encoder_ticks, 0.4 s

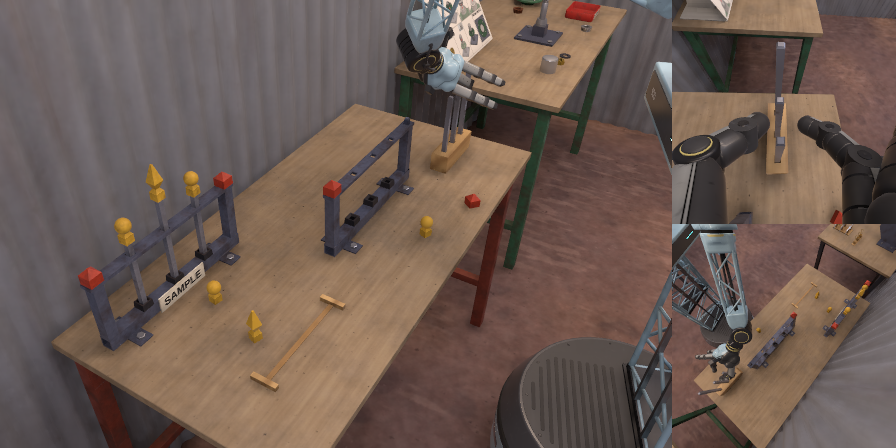R joints -8 61 -35 107 140 -34 44, 565 -411 259, -30 -73 -61, -93 36 3, 30, tips 0 -28 176, 30 122 159, 0 25 178, -30 124 157. Torso joints 689. Base. Camera 519 1135 964, 18 -77 -61, -97 -23 0
1961,2744,1650,3260,3636,1665,2546,30,0,-28,176,30,122,159,0,25,178,-30,124,157,689,0,0,2048

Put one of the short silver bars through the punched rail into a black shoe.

1973,2757,1647,3255,3629,1678,2549,30,0,-28,176,30,126,156,0,26,178,-30,124,157,689,0,0,2048
